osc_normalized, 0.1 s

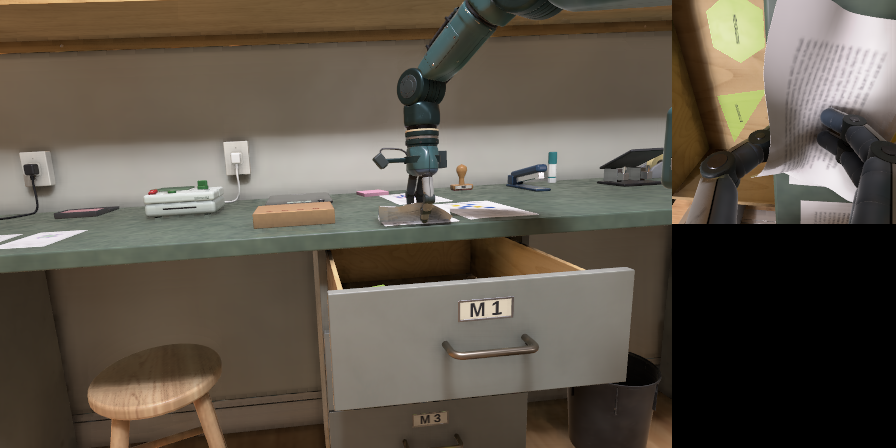R 514 313 203, -8 2 -100, 100 4 -8, 23, tips 0 -5 121, 10 33 123, -10 32 123. Camera -228 532 336, 98 -8 -18, -9 -99 -5

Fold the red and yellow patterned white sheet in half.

[0.021, 0.001, 0.000, -0.001, 0.004, -0.015, 0.52, 0.000, 0.000, 0.000, 0.000, 0.000, 0.000, 0.000, 0.000, 0.000]
